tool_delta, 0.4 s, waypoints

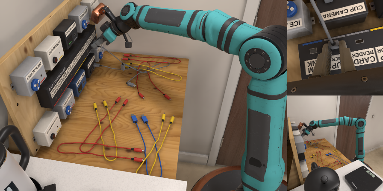R -215 582 1037, -76 63 14, -18 0 -98, 16. Camera 738, -1 65 76, 100 1 0

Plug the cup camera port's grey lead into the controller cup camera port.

R496500505501497501484
